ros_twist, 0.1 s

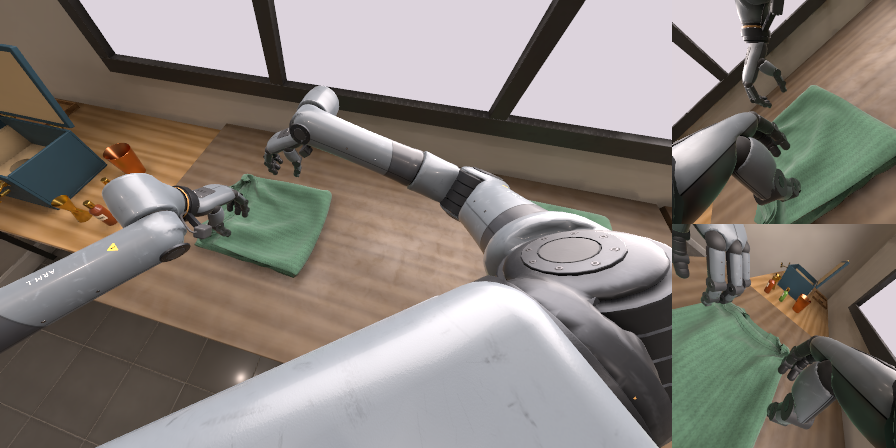R 624 -80 112, 0 0 -100, 61 79 0, 44, tips 17 17 124, 26 77 125, 6 77 124, -15 77 121. L 498 82 123, -1 0 -100, -74 68 1, 43, tips 17 -17 123, 26 -77 125, 6 -77 124, -15 -77 121. Base. Head -22 58. Camera 114 -26 614, 49 -20 -85, -38 -93 0

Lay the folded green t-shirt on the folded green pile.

right_twist: {linear: {x: -0.039, y: -0.052, z: -0.007}, angular: {x: 0.00, y: 0.00, z: 0.00}}
right_gripper: {position: 0.044}
right_thumb: {thumb_x: 0.000, thumb_y: 0.000, thumb_z: 0.000}
right_index: {index_x: 0.000, index_y: 0.000, index_z: 0.000}
right_middle: {middle_x: 0.000, middle_y: 0.000, middle_z: 0.000}
right_ring: {ring_x: 0.000, ring_y: 0.000, ring_z: 0.000}
left_twist: {linear: {x: -0.037, y: -0.041, z: 0.005}, angular: {x: 0.00, y: 0.00, z: 0.59}}
left_gripper: {position: 0.044}
left_thumb: {thumb_x: 0.000, thumb_y: 0.000, thumb_z: 0.000}
left_index: {index_x: 0.000, index_y: 0.000, index_z: 0.000}
left_middle: {middle_x: 0.000, middle_y: 0.000, middle_z: 0.000}
left_ring: {ring_x: 0.000, ring_y: 0.000, ring_z: 0.000}
cmd_vel: {linear: {x: 0.000, y: 0.000}, angular: {z: 0.00}}
head: {pan: 0.00, tilt: 0.00}
